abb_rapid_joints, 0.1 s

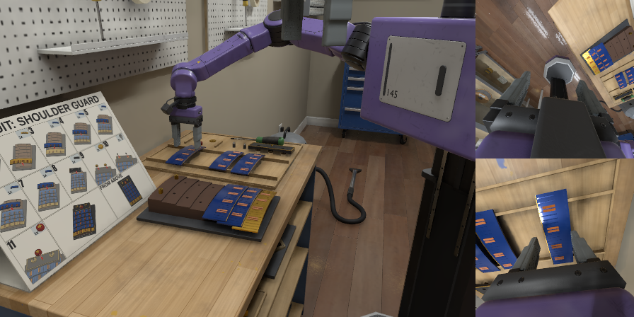R joints 120 68 31 78 88 75 -70, 490 -539 60, 0 0 -100, 75 -66 0, 62. L joints 166 7 22 84 20 -102 53, 484 157 434, 0 0 -100, 0 -100 0, 94. Torso joints 736. Base. Camera 762 610 462, -34 -87 -36, -93 36 1
T_ROB_R: MoveAbsJ [120.2,68.3,31.1,78.2,87.9,74.6,-69.7], vmax, fine, tool0;
T_ROB_R: g_MoveTo 62.1;
T_ROB_L: MoveAbsJ [165.5,7.4,22.1,84.4,19.6,-102.3,53.0], vmax, fine, tool0;
T_ROB_L: g_MoveTo 94.0;
Set_torso [736.1];
Set_base [0.0,0.0,0.0];

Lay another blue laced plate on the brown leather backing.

T_ROB_R: MoveAbsJ [118.5,68.2,31.5,76.0,89.1,73.6,-71.3], vmax, fine, tool0;
T_ROB_L: MoveAbsJ [165.6,7.5,22.1,84.5,19.6,-102.3,53.0], vmax, fine, tool0;
Set_base [-0.1,0.0,0.0];
